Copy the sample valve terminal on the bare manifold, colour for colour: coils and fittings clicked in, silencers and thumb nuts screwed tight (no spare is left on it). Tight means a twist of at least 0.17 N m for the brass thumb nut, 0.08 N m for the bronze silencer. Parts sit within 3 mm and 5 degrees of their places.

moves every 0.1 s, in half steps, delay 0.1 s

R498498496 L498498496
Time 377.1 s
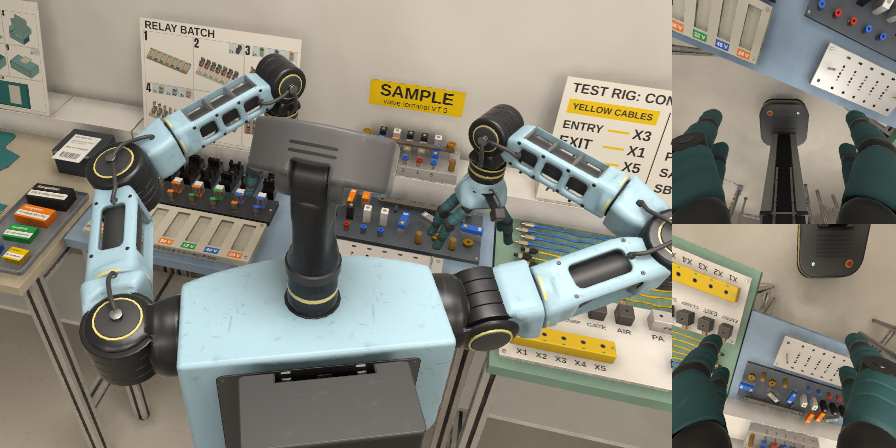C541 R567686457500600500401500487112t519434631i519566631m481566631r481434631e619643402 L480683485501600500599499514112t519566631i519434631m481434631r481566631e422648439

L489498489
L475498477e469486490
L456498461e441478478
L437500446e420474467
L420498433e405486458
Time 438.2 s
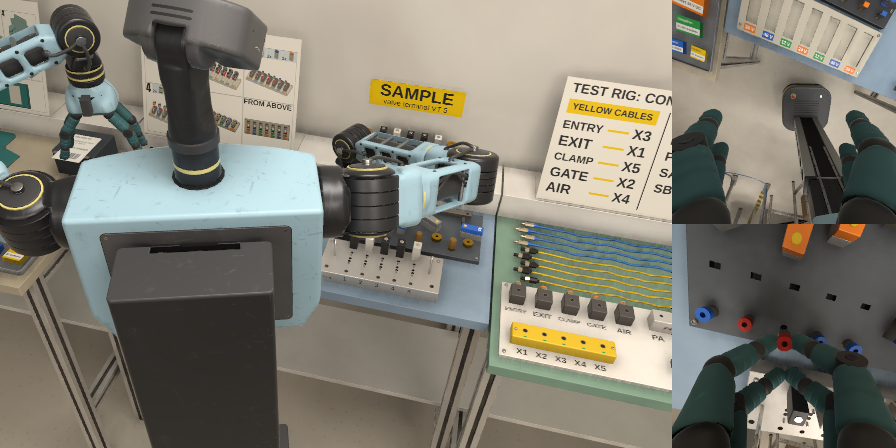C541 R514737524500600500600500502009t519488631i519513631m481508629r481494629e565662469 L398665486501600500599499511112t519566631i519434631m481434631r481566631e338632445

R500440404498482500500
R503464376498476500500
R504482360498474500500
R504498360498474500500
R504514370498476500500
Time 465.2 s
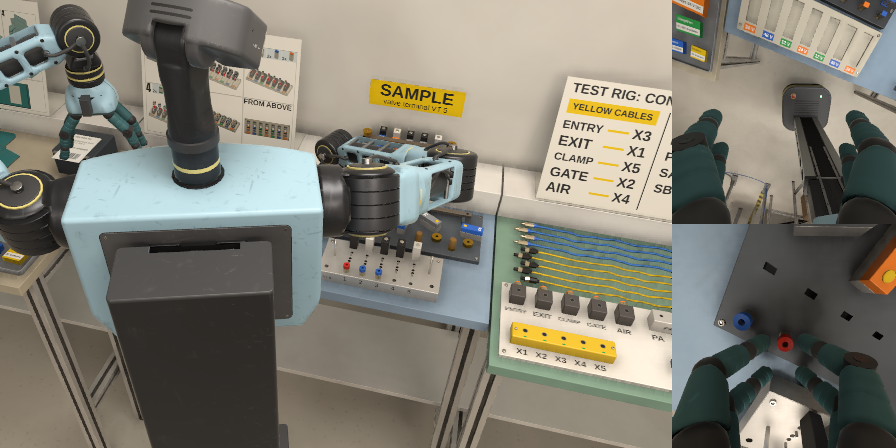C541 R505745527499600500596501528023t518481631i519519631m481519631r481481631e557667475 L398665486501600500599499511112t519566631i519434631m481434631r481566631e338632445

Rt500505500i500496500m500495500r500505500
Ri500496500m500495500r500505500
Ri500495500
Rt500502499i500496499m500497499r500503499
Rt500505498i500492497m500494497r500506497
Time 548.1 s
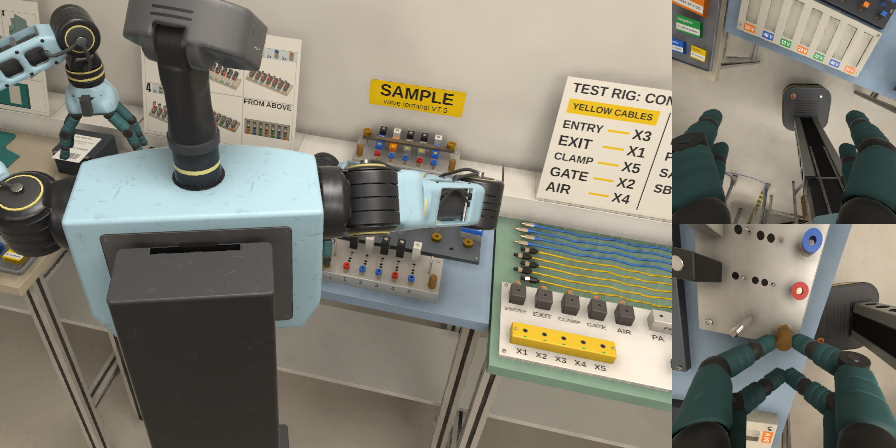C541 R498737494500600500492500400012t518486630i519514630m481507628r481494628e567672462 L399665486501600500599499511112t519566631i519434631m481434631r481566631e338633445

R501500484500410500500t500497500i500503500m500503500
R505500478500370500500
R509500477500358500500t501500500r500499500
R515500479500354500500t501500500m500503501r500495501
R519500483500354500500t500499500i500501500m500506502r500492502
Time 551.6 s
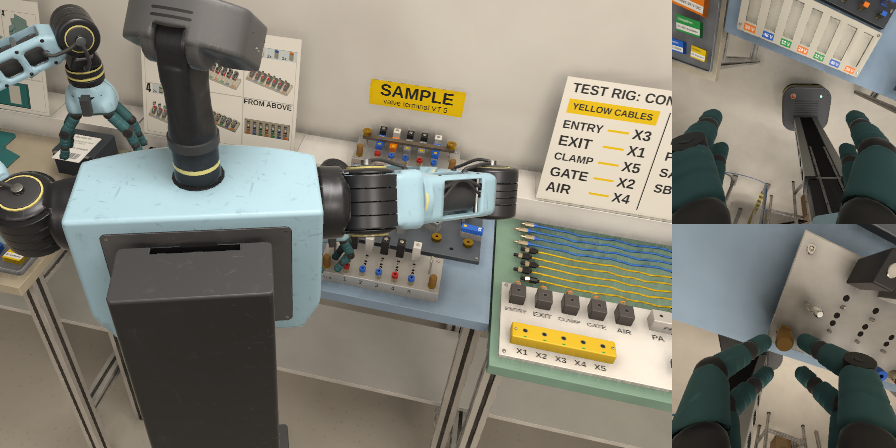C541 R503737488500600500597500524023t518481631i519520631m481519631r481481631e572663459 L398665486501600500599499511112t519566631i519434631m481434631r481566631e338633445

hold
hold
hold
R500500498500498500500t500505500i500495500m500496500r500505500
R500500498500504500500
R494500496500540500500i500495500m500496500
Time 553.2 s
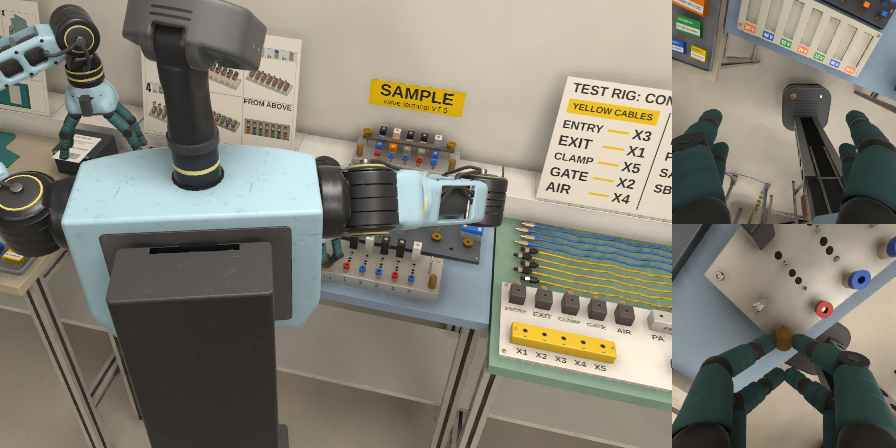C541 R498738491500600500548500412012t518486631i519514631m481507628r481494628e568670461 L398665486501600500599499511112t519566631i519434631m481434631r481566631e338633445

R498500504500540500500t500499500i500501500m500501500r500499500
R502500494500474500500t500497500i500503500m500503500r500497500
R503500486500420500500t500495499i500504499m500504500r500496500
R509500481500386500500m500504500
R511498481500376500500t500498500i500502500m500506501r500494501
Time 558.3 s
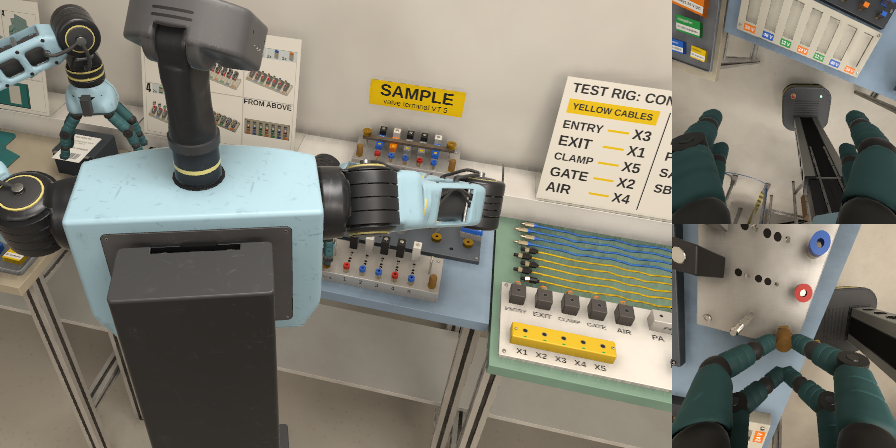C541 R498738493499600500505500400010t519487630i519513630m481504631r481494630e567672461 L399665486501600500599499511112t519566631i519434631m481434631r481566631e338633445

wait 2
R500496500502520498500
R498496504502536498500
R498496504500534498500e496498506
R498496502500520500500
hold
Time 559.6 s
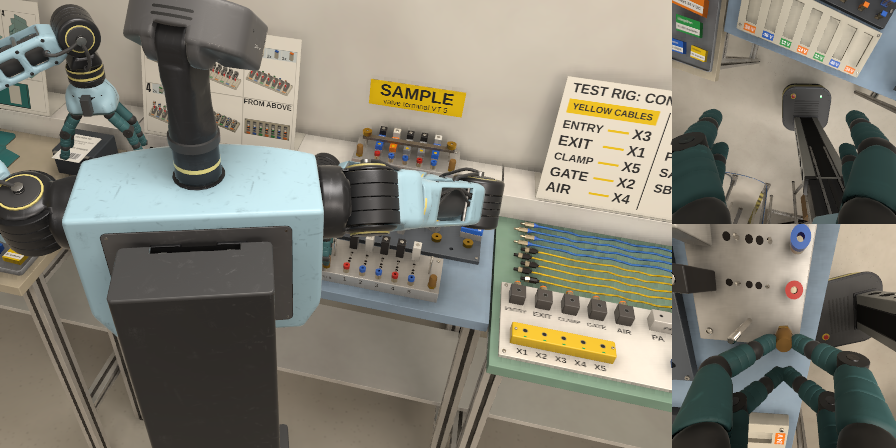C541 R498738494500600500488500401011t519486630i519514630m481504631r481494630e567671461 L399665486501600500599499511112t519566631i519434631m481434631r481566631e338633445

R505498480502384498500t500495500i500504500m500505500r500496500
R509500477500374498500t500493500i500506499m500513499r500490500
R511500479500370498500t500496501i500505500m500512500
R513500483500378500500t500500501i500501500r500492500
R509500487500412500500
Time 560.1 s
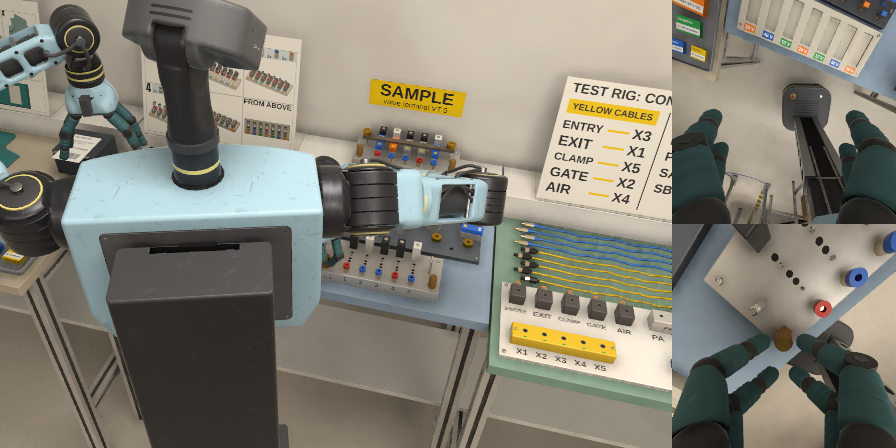C541 R499738490500600501561500421025t519479630i519520630m481515631r481485631e568669461 L398666486501600500599499511112t519566631i519434631m481434631r481566631e338633445

Rt499501500m500502500
hold
hold
hold
R500498498
Rt500504500i500496500m500495500r500504500
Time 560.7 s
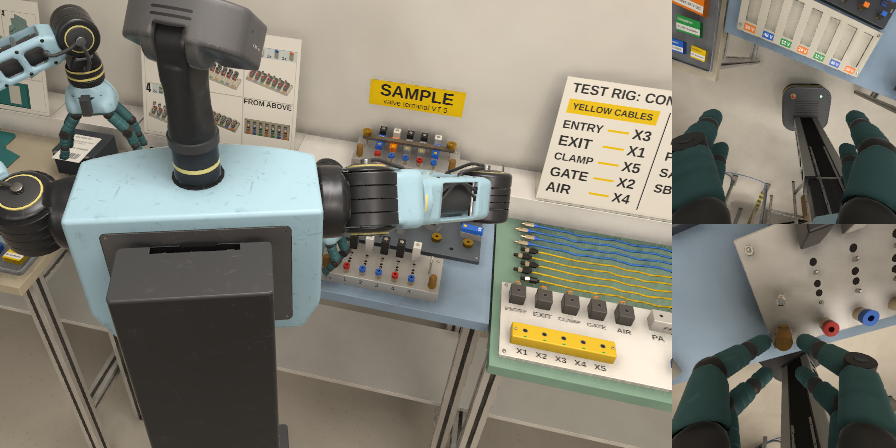C541 R500738489500600500586500449023t518481631i519519631m481519631r481481631e570667460 L398666486501600500599499511112t519566631i519434631m481434631r481566631e338633445

hold
Rt500504500m500495500
Rt500504500i500496500m500495500r500504500
Rt500499500i500496500m500495500r500504500
Rt500499500i500501500m500495500
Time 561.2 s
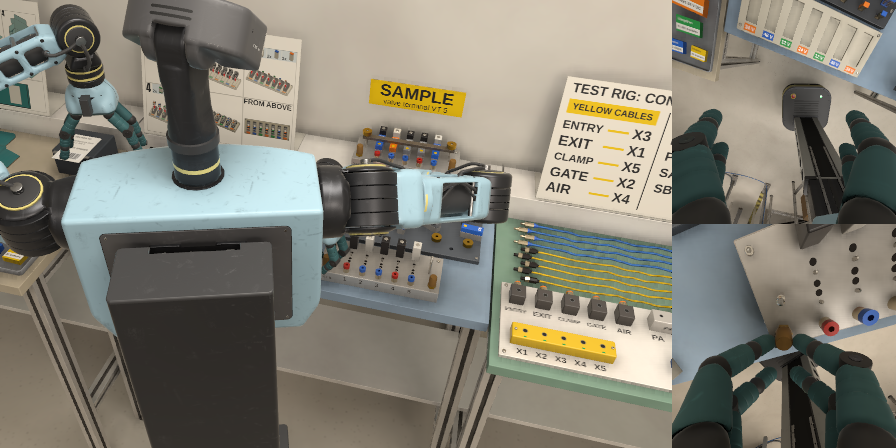C541 R500738489500600500586500449015t518485631i519516631m481513631r481486631e570667460 L398666486501600500599499511112t519566631i519434631m481434631r481566631e338633445

Rm500495500r500504500
Rm500495500r500504501
Rm500495500
Rm500496500r500504500
Rr500505500
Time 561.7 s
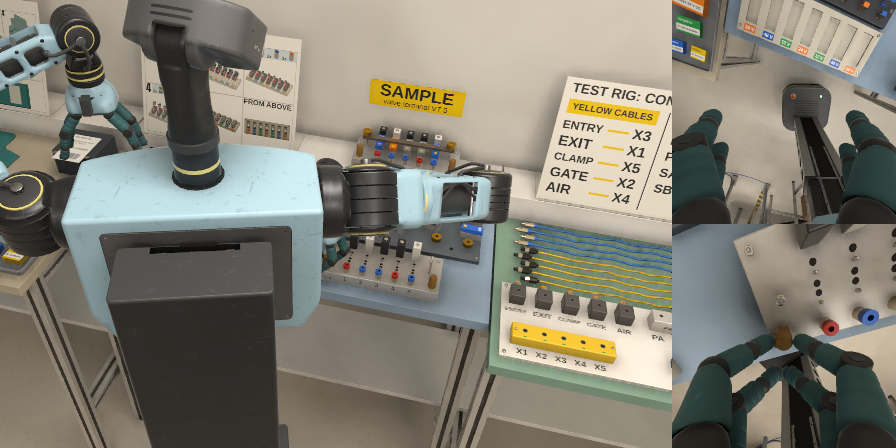C541 R500738489500600500586500449017t518484631i519517631m481506631r481491631e570667460 L398666486501600500599499511112t519566631i519434631m481434631r481566631e338633445

Rt500510497i500486495m500486493r500514493
Rt500505500i500496500m500498499r500504499
R498498500500506502500t500501500i500499500m500496499r500504499
R498500500500518500500t500511495i500484493m500482490r500519490
R496500502500538500500t500520489i500469482m500468478r500532478
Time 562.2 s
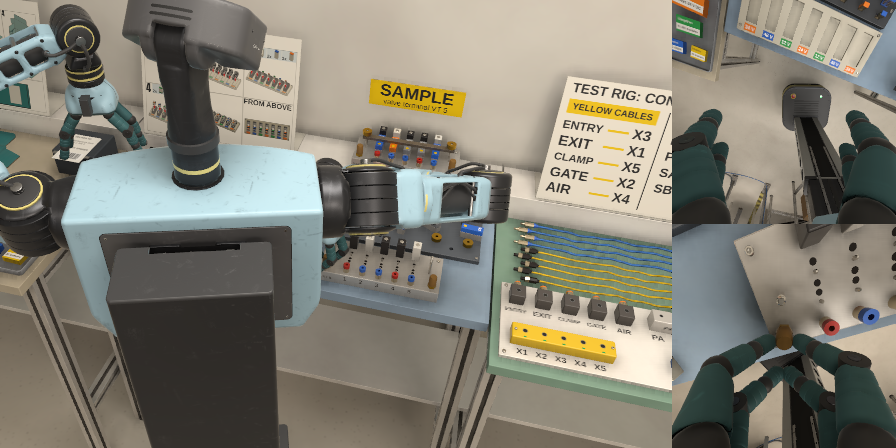C541 R499737489500600500585501447014t518485631i519516631m481505631r481493632e570667460 L398665486501600500599499511112t519566631i519434631m481434631r481566631e338633445

R492500504500556500500t500524486i500463476m500463471r500537471
R492498504500562500500m500464471
R494498504500556500500t501523487
R498498502500536500500m500464471
hold
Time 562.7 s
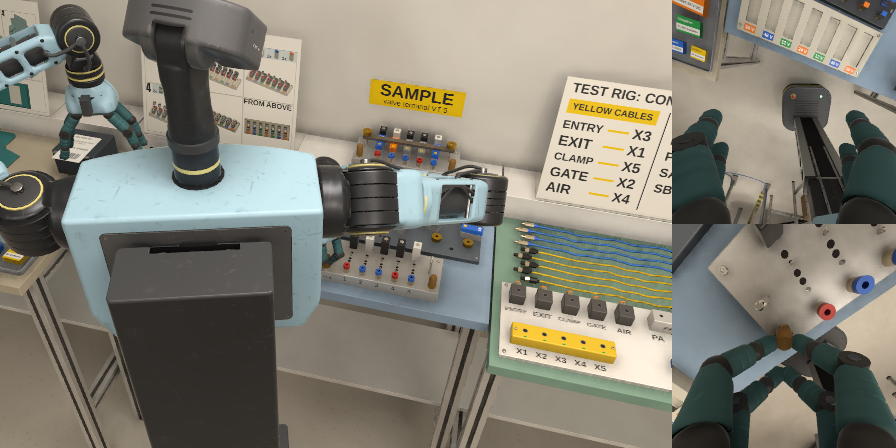C541 R498738490500600500559500420010t518488630i519514630m481504631r481494631e568669461 L398666486501600500599499511112t519566631i519434631m481434631r481566631e338633445

hold
hold
hold
R498498502500536500500
R496498508500570500500e494504506
R495498512500588500500
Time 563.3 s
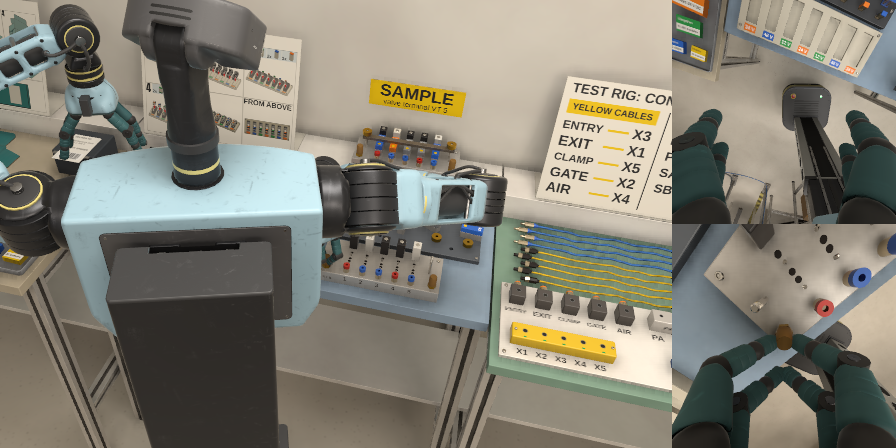C541 R498738491500600500552500415010t518487630i519514630m481504631r481494631e568670461 L398666486501600500599499511112t519566631i519434631m481434631r481566631e338633445

R497498510502584500500
R498498508502572500500
R500498506502558500500
R500498504500538500500
hold
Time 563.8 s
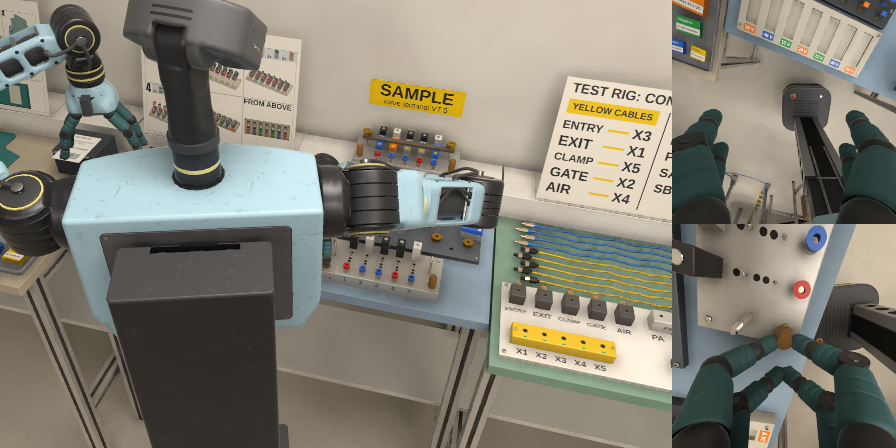C541 R497738494500600500497500400010t518487630i519513630m481504631r481494631e567671462 L398666486501600500599499511112t519566631i519434631m481434631r481566631e338633445

hold
hold
hold
Rt501512495i500480490m500480488r500521488
R504498498500496500500t500499500i500501500m500501500r500499500
R504496498t500498500i500502500m500502500r500498500
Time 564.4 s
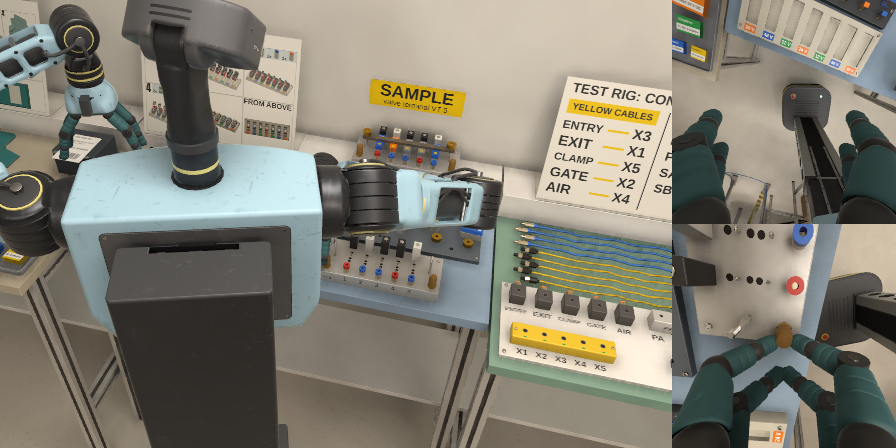C541 R497738494499600500489500401010t518487630i519513630m481504631r481494631e567672462 L398666486501600500599499511112t519566631i519434631m481434631r481566631e338633445

R504494498t500496500i500504500m500504500r500496500
R504488498t500492500i500507500m500512500r500488500
R502480498t501491501i500508501m500514500
R500460498t501495501i500504501r500491500
R502442500500504500500t501501501i500500501
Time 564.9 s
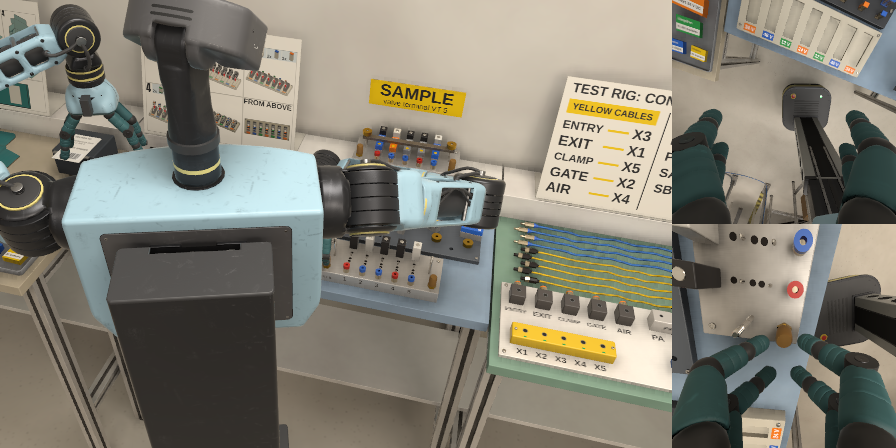C541 R498735494499600500491500400028t518478631i519521631m481516631r481483631e567671461 L399665486501600500599499511112t519566631i519434631m481434631r481566631e338633445

R517424511500518498500r500498500
R536416528500538498500t500502500i500499500
R565432554500568500500
R591456577500594500500
R608478592500614500500
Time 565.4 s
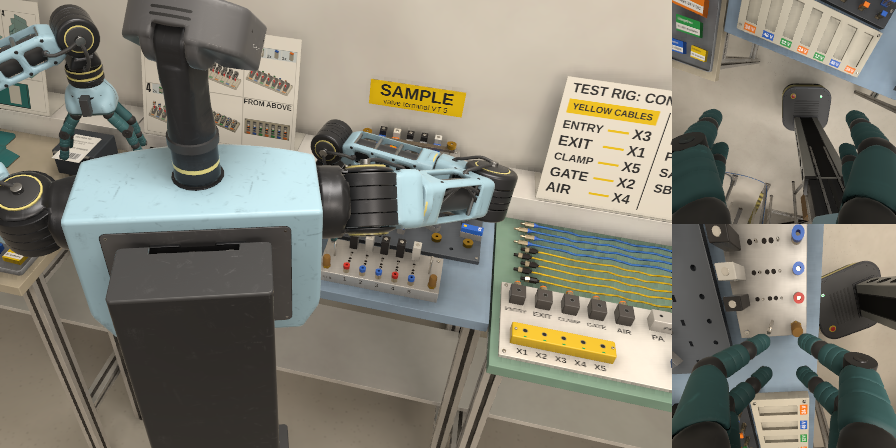C541 R505720500500600501464501407025t519480631i519521631m481520631r481480631e570665461 L398666486501600500599499511112t519566631i519434631m481434631r481566631e338633445

R616488595500622500500r500499500
R620496593500624500500
R624502589500622498500
R623514585500620498500
R621528579502616498500
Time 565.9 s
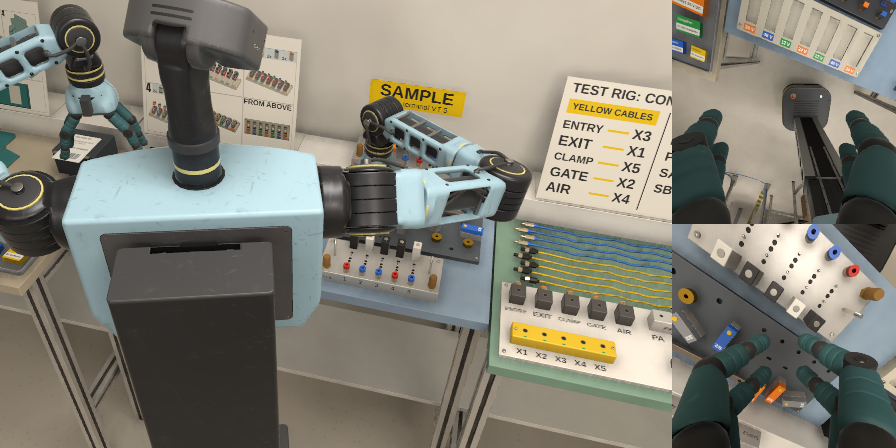C541 R531719520499600499405499470025t519480631i519521631m481521631r481479631e574660457 L399665486501600500599499511112t519566631i519434631m481434631r481566631e338633445

R604554564502598498500
R581574547502578498500
R552582529502550498500e485522513
R527576514502530496500
R510558505
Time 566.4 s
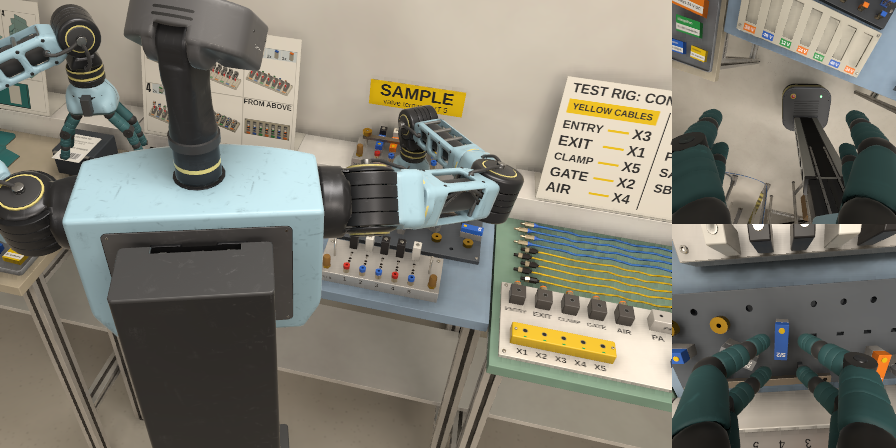C541 R550732532499600499405499531025t519480631i519521631m481521631r481479631e572664459 L399665486501600500599499511112t519566631i519434631m481434631r481566631e338633445

R502540500
R500522496
R500510496502500500500
hold
hold
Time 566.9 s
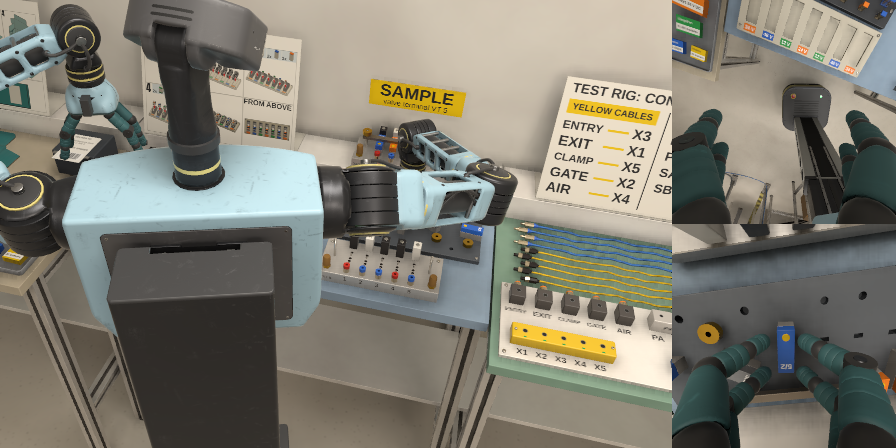C541 R551739532500600499406501535025t519480631i519521631m481521631r481479631e570666460 L399665486501600500599499511112t519566631i519434631m481434631r481566631e338633445

hold
R498504498
R496510498
R496514498
R496514498
R498512498
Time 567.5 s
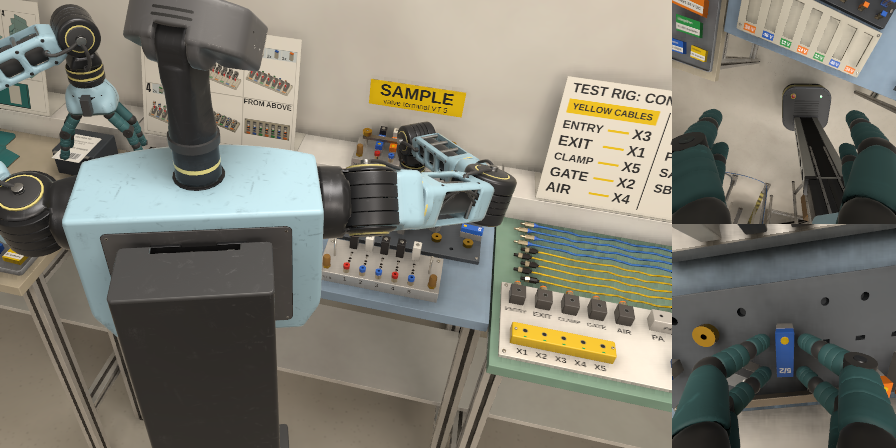C541 R550741532500600500406500535025t519480631i519521631m481521631r481479631e570667461 L399665486501600500599499511112t519566631i519434631m481434631r481566631e338633445

hold
hold
R500500496
Rt500505500i500494500m500494500r500506500
hold
Rt500505500r500506500
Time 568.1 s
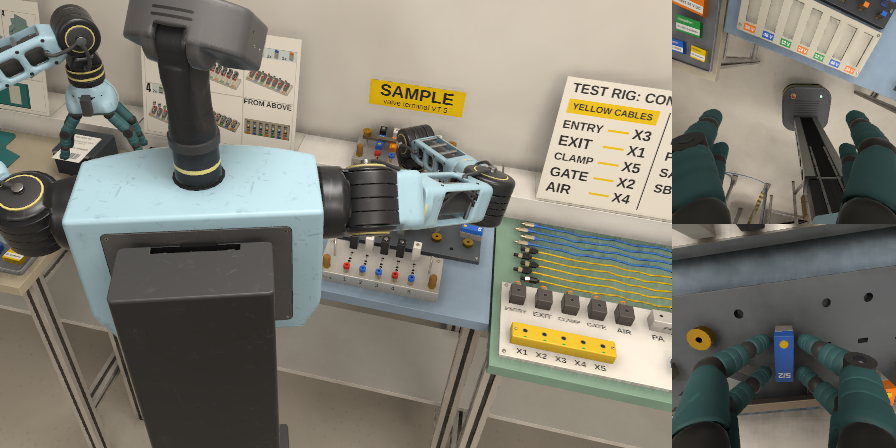C541 R550742532500600500406500535023t519481631i519520631m481520631r481480631e569668461 L399665486501600500599499511112t519566631i519434631m481434631r481566631e338633445

Rt500505500i500495500m500495500r500505500
Rt500504498i500493497m500493497r500507497
Rt500508496i500485493m500485493r500514493
Rt500512494i500480490m500480490r500520490
Ri500482491m500481491r500519491
Ri500482492m500482492
Rt500511496
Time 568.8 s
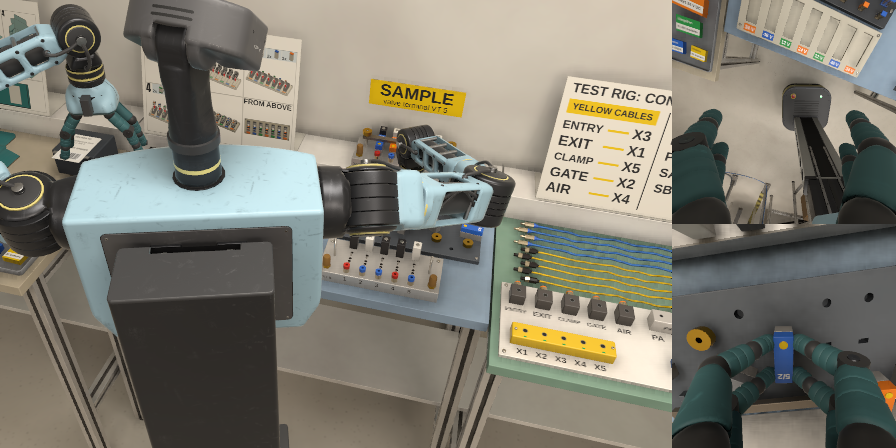C541 R550742532500600500406500535013t519486630i519514630m481514631r481485631e569668461 L399665486501600500599499511112t519566631i519434631m481434631r481566631e338633445

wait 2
R500492498
R500482498
R498464496
R494446492
R485424487502498500500
R479410479
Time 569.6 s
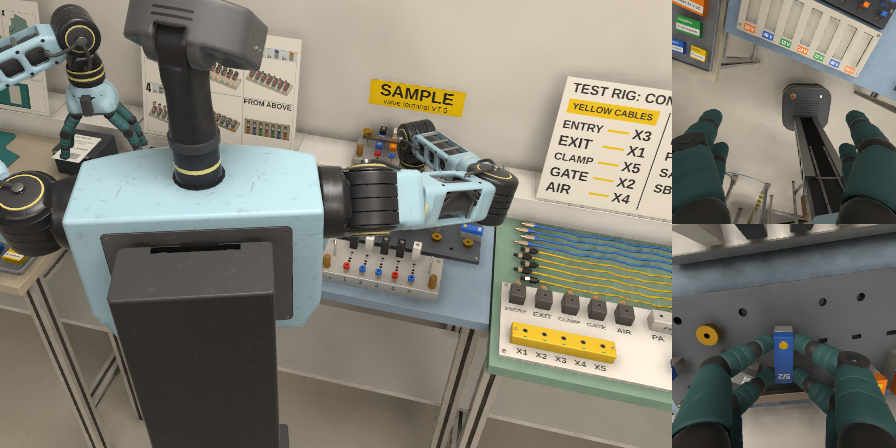C541 R550738532500600500406500535013t519485630i519514630m481514631r481485631e571666460 L399665486501600500599499511112t519566631i519434631m481434631r481566631e338633445

R462408464500496500500
R447416447498494500500
R430434430498492500500
R417454417498492500500
R410474409498492502500
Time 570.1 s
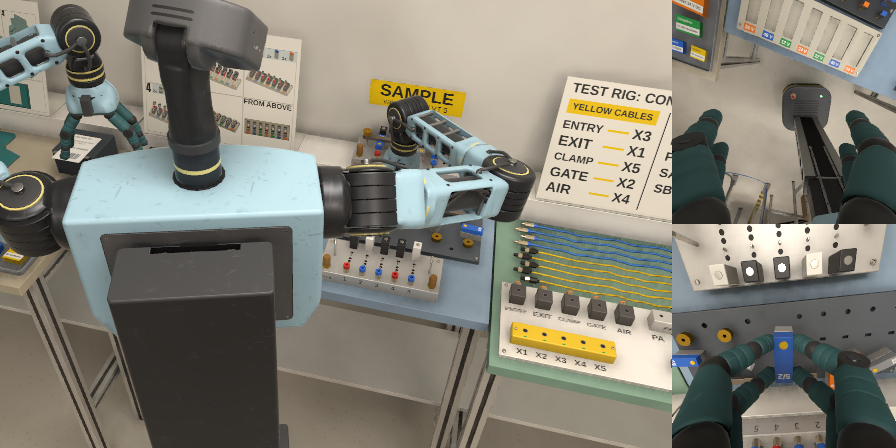C541 R541720524501600501405501532013t519485630i519514630m481514631r481485631e575659455 L399665486501600500599499511112t519566631i519434631m481434631r481566631e338633445

R408490407498490502500
R410508409498490502500
R417524413498492500500
R436550432498494502500
R455572453498496502500
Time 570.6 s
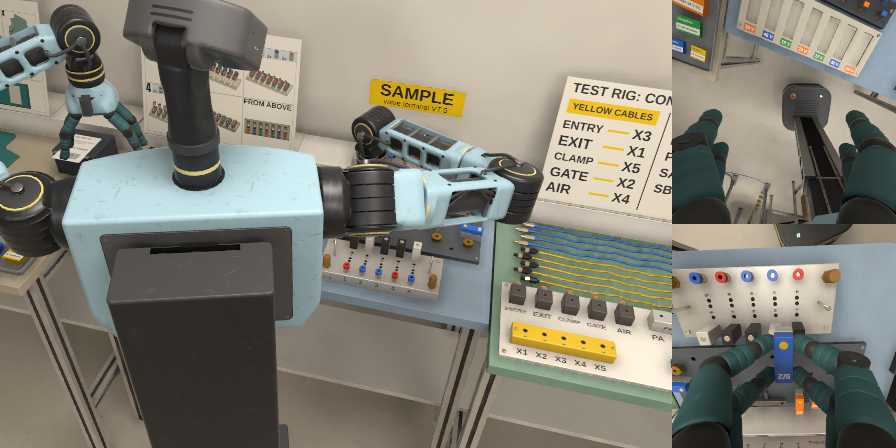C541 R522718505501600501403501525013t519485630i519514630m481514631r481485631e577658452 L399665486501600500599499511112t519566631i519434631m481434631r481566631e338633445

R476578475
R489572487
R496552494
R498534496
R500516498
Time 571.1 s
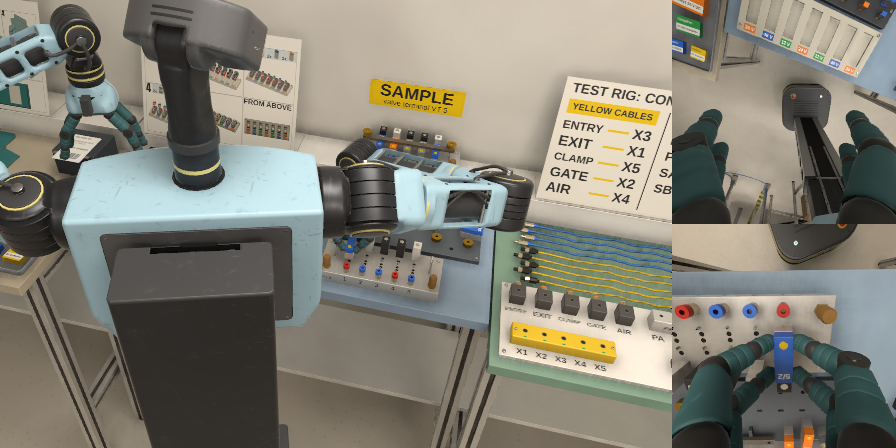C541 R517733499500600500403500524013t519485630i519514630m481514631r481485631e575664453 L399665486501600500599499511112t519566631i519434631m481434631r481566631e338633445

hold
R500502498
hold
hold
R500502498
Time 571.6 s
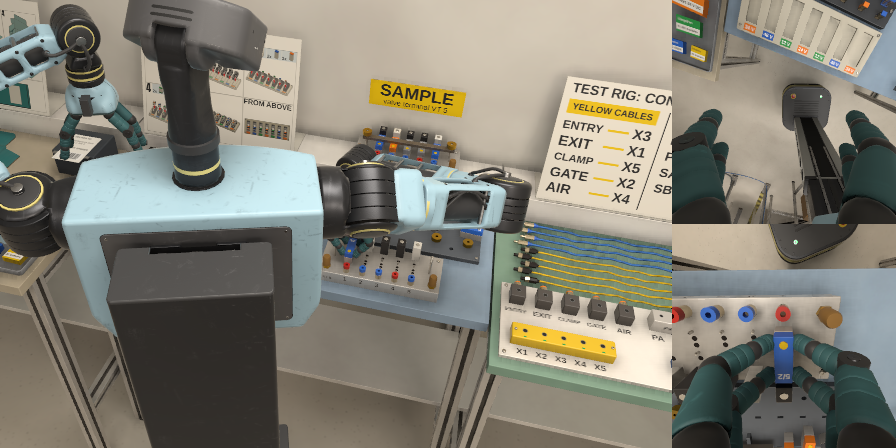C541 R516736500500600500403500524013t519485630i519514630m481514631r481485631e575665453 L399665486501600500599499511112t519566631i519434631m481434631r481566631e338633445

R500504498
R500508498
R500508498
R500508498
R500508498
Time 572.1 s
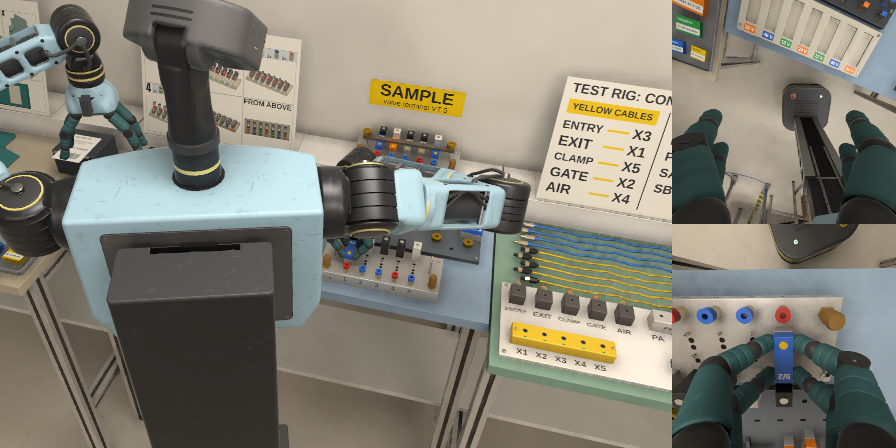C541 R516737500500600500403500524013t519485630i519514630m481514631r481485631e575665453 L399665486501600500599499511112t519566631i519434631m481434631r481566631e338633445

R500508498
hold
R500504498
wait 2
Rt500506498i500491497m500491497r500509497
R502502498t500499500i500500501m500500501r500499500
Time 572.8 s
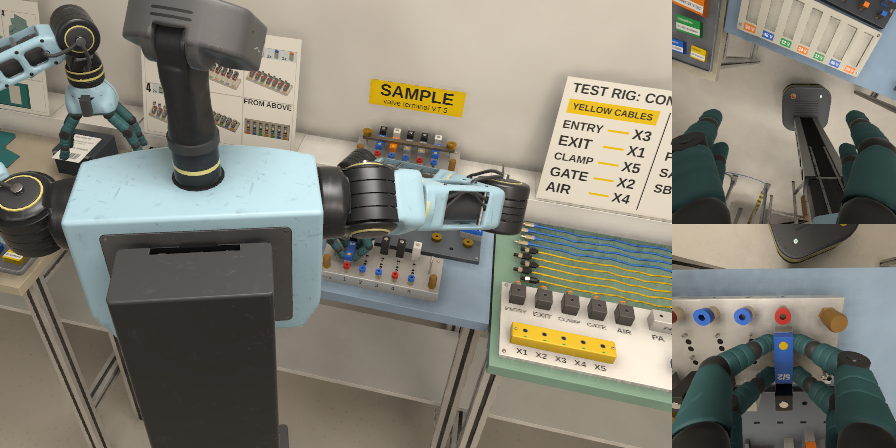C541 R516738500500600500403500524013t519485630i519514631m481514631r481485631e574666453 L398665486501600500599499511112t519566631i519434631m481434631r481566631e338633445

Rt500498500i500502500m500502500r500498500
Rt500498500i500503500m500503500r500498500
hold
Rt500499500
R500498498m500501500r500499500
hold
R498492498
R500484498t500499500i500501500m500501500r500499500
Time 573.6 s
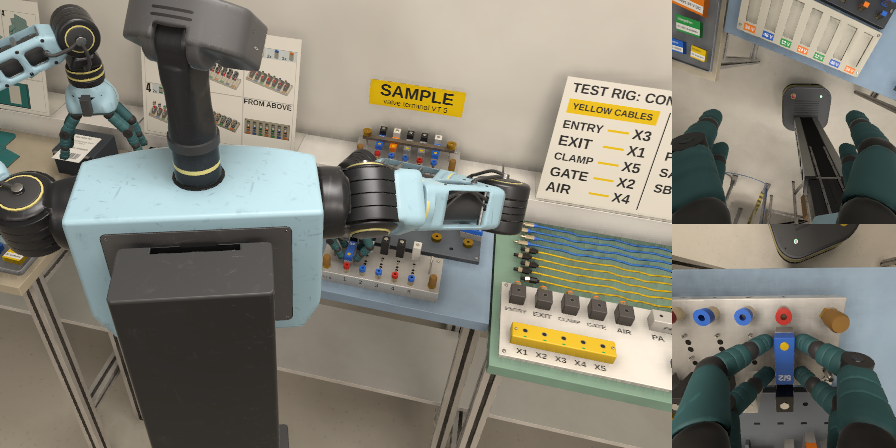C541 R517739500500600500403500524019t519482630i519518631m481518631r481482631e574666453 L399665486501600500599499511112t519566631i519434631m481434631r481566631e338633445

R500468500
R500450500t500499501m500501500r500499500
R510436507500492500500i500501500
R531430518500482500500
R556440537500468500500t500499500i500501500m500501500r500499500
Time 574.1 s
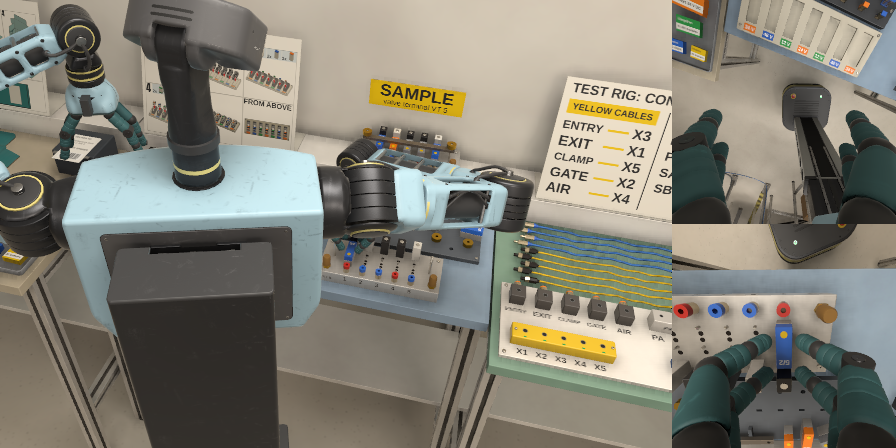C541 R517731500500600501403500523021t519481631i519518631m481519631r481481631e576663452 L399665486501600500599499511112t519566631i519434631m481434631r481566631e338633445

R579464555500454500500i500501500
R596486566500444498500
R605498572500440498500
R607500574500438498500t500499500i500501500m500501500r500499500
R607498574500438500500
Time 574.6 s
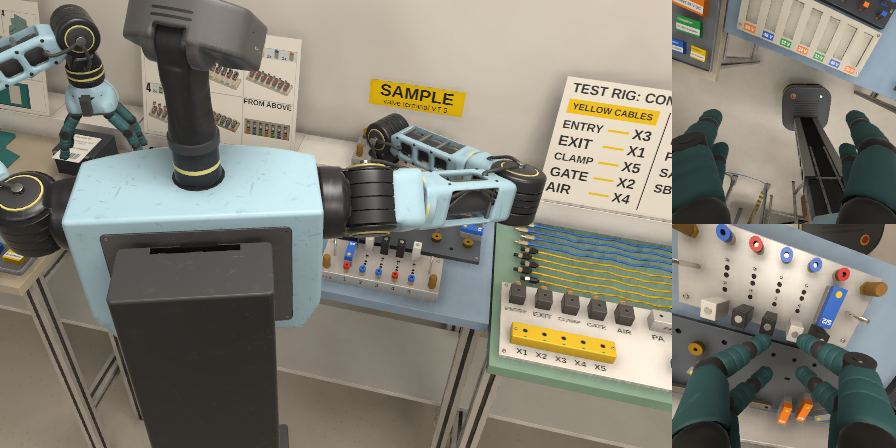C541 R533724512500600500401500490023t519480631i519520631m481520631r481480631e578657450 L399665486501600500599499511112t519566631i519434631m481434631r481566631e338633445

R609498574502438498500i500501500e491500521
R606502572502438498500
R600516566502442498500
R588540559502448498500
R567560544502460498500
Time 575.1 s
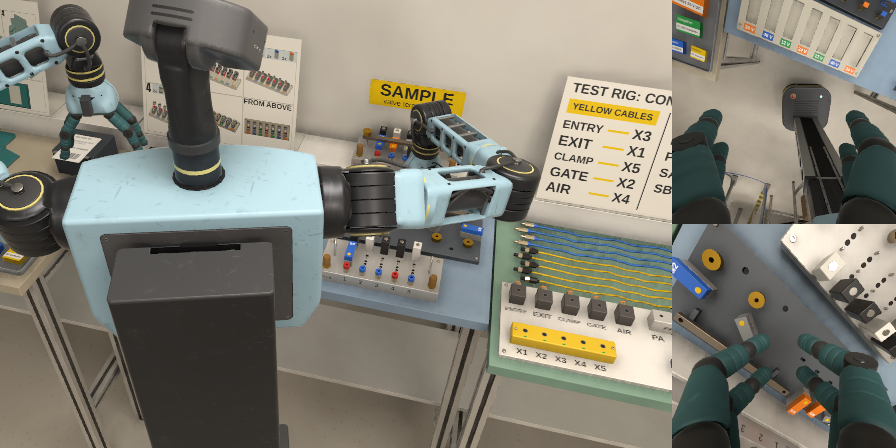C541 R556724528499600499416499446025t519479631i519521631m481520631r481480631e576658455 L399665486501600500599499511112t519566631i519434631m481434631r481566631e338633445

R542570528502474498500
R521564511
R508548502
R502530498504498498500
R500514496
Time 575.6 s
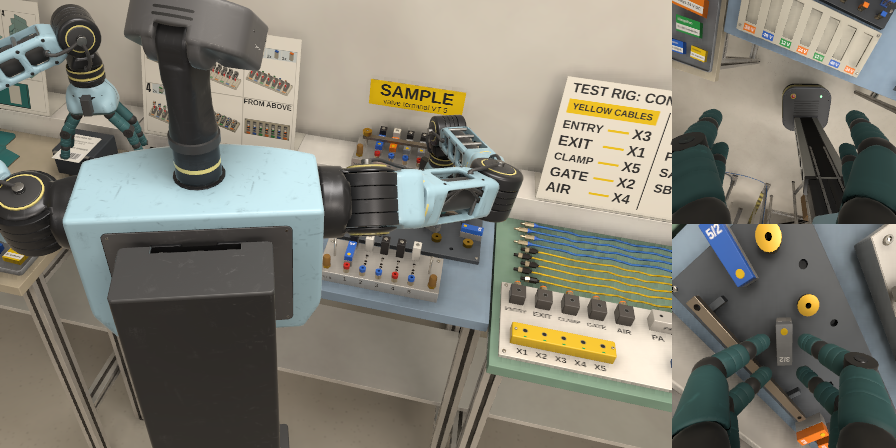C541 R566737535499600499427499431025t519479631i519521631m481520631r481480631e571664460 L399665486501600500599499511112t519566631i519434631m481434631r481566631e338633445

R500504496502500498500
R500500498
hold
hold
R498504496
R498510496
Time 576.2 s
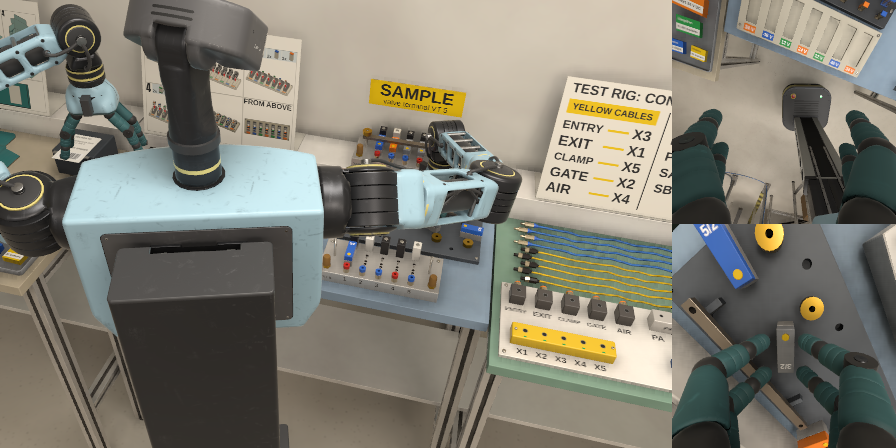C541 R566739535500600500428500431025t519479631i519521631m481520631r481480631e571664460 L399665486501600500599499511112t519566631i519434631m481434631r481566631e338633445

R498514496
R500514496
R500510496
R500506496
hold
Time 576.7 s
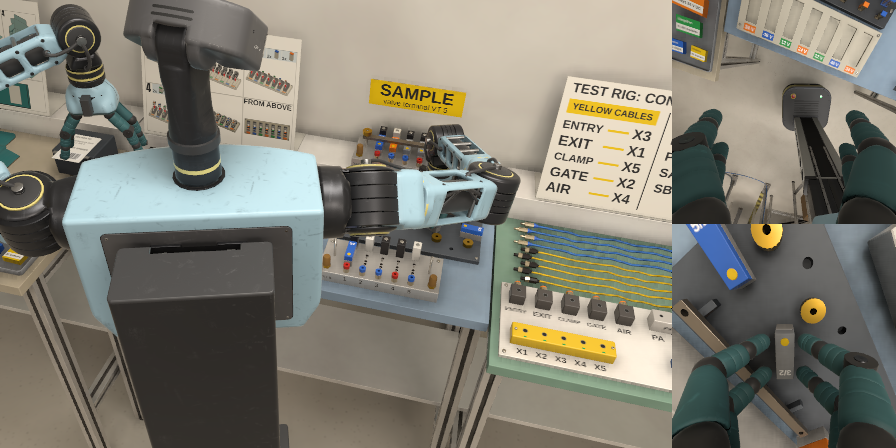C541 R566742534500600500428500431025t519479631i519521631m481520631r481480631e571665460 L399665486501600500599499511112t519566631i519434631m481434631r481566631e338633445

hold
Rt500505500i500495500m500495500r500505500
hold
Rt500505500i500495500m500495500r500505500
Rt500505500i500495500m500495500r500505500
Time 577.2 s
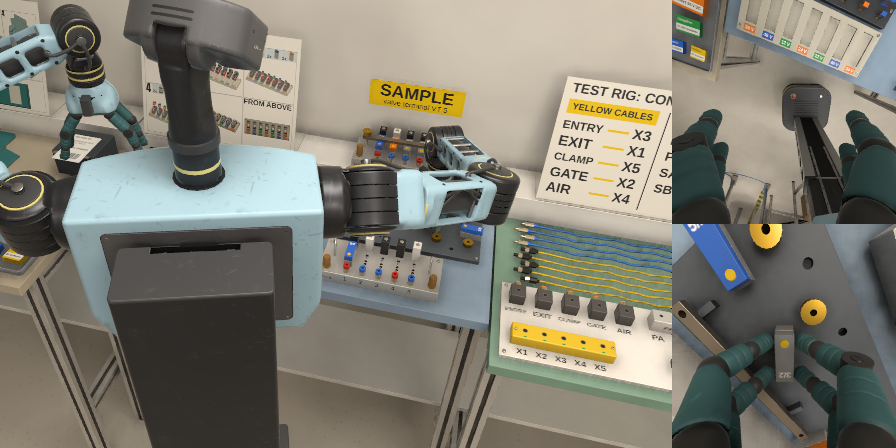C541 R566742534500600500428501431018t519483631i519517631m481517631r481483631e571665460 L399665486501600500599499511112t519566631i519434631m481434631r481566631e338633445

Rt500502499i500497499m500496499r500503499
Rt500507497i500489496m500489496r500510496
Rt500511495i500482492m500482492r500517492
Rt500512495i500481492m500481491r500519492
Rr500518492
hold
Ri500482492
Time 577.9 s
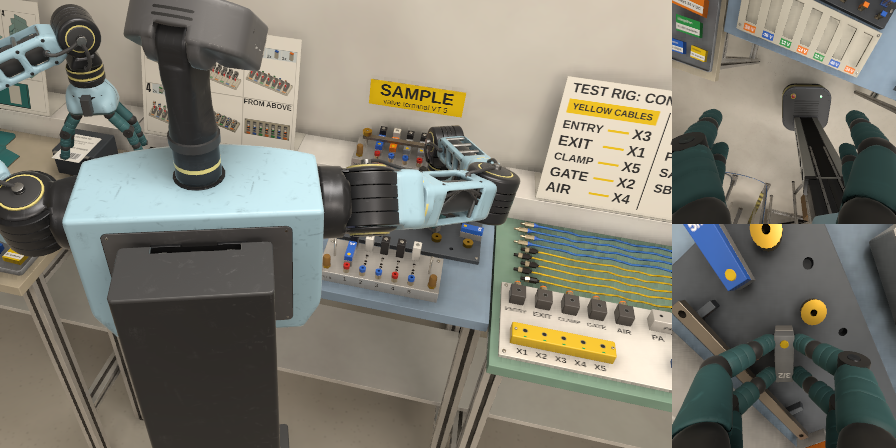C541 R566742534500600500428501431013t519486630i519515631m481514631r481486630e571665460 L399665486501600500599499511112t519566631i519434631m481434631r481566631e338633445

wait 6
R498490496
R498480496
R498462496
R496446494500502500500
R491426487500506500500
R483410477500512500500
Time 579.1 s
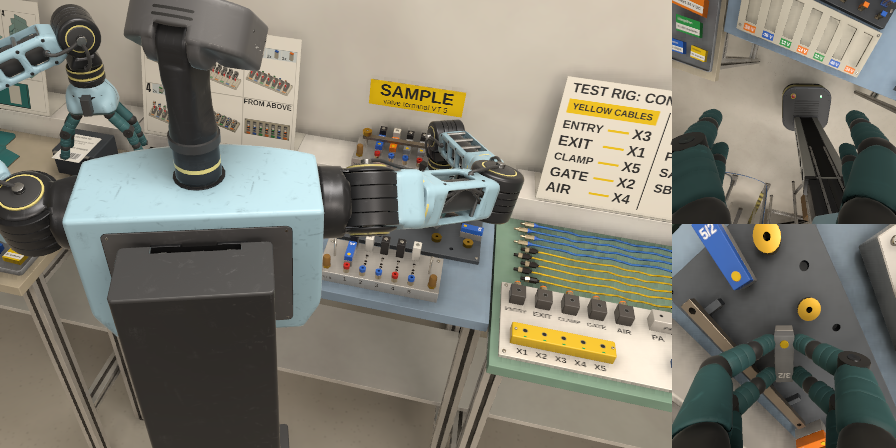C541 R566737534500600501427501431013t519486630i519515631m481514631r481486630e572663459 L399665486501600500599499511112t519566631i519434631m481434631r481566631e338633445

R470402464500524500500
R455404451498536500500
R442420435498548502500
R431442424498556502500
R427466414498564502500
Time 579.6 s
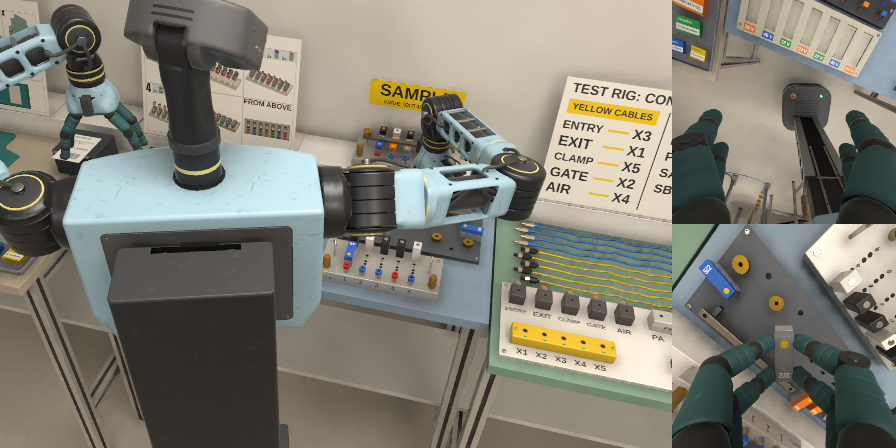C541 R559718526501600501415501447013t519486630i519515631m481514631r481486630e578655451 L399665486501600500599499511112t519566631i519434631m481434631r481566631e338633445

R424482410498568502500
R424492408498570502500
R424502408498570502500
R426520410498566502500
R433542418498560502500
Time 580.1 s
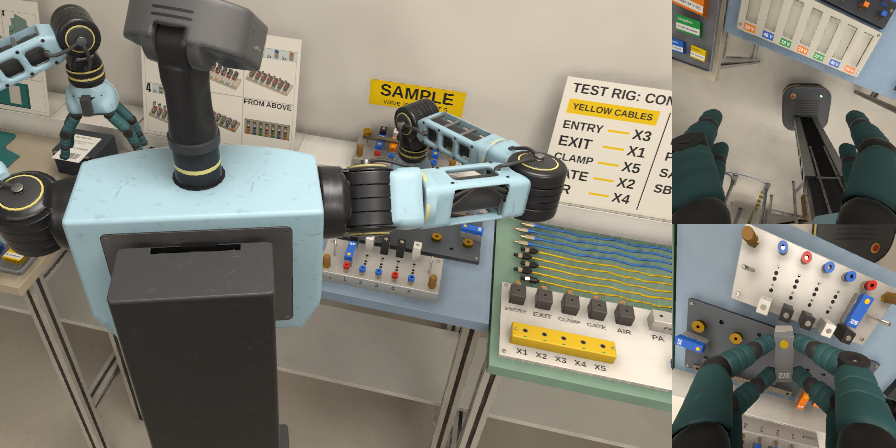C541 R544714508501600501400502493013t519486630i519515631m481514631r481486630e582647442 L399665486501600500599499511112t519566631i519434631m481434631r481566631e338633445

R452568437498542502500
R472584460498526502500
R487582481
R494572492
R498552496
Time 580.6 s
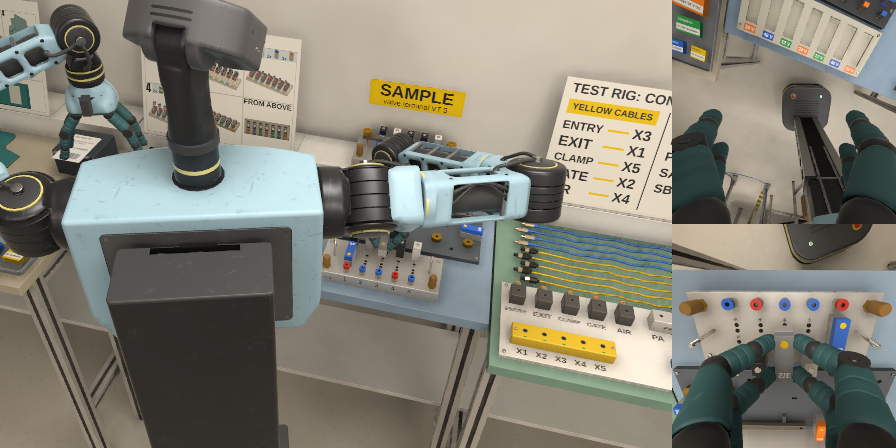C541 R534728496501600500403501523013t519486630i519515631m481514631r481486630e582649441 L399665486501600500599499511112t519566631i519434631m481434631r481566631e338633445

R498534496
R500516498
hold
hold
hold
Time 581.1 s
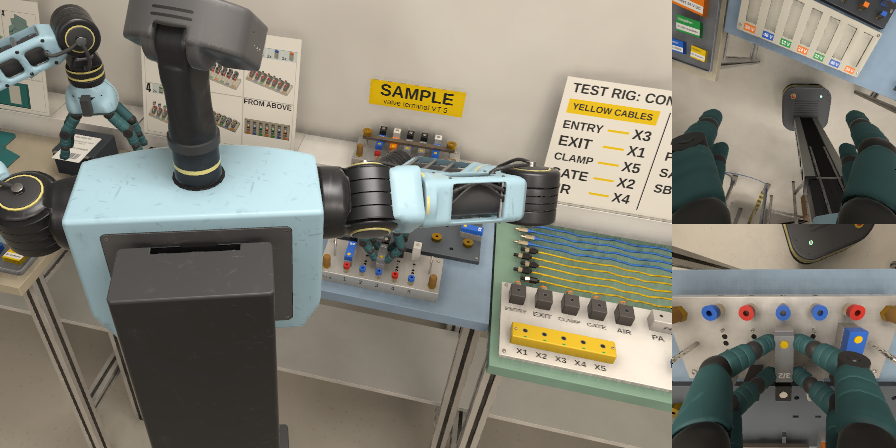C541 R534735496501600500403501523013t519486630i519515631m481514631r481486630e581652443 L399665486501600500599499511112t519566631i519434631m481434631r481566631e338633445

R500500498
R500504496
R500506496
R500508498
R500508498
R500508498
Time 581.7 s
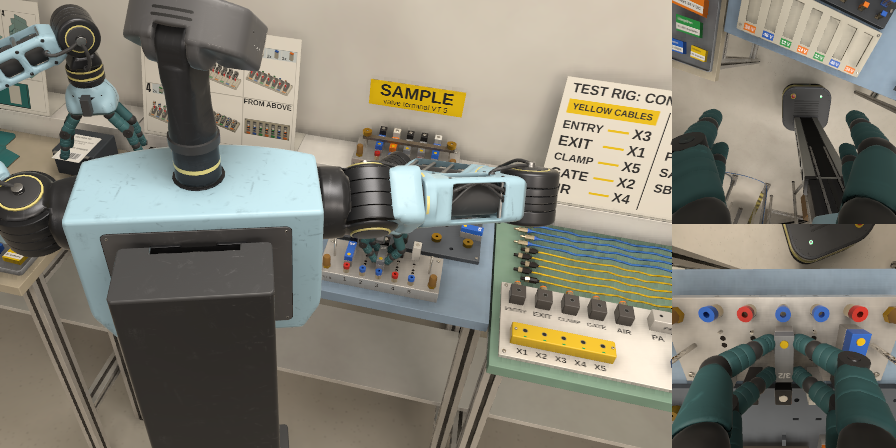C541 R534737495501600500403501523013t519486630i519515631m481514631r481486630e581653443 L399665486501600500599499511112t519566631i519434631m481434631r481566631e338633445

R500508498
R500506498
hold
hold
hold
Rt500508497i500486494m500486494r500513494
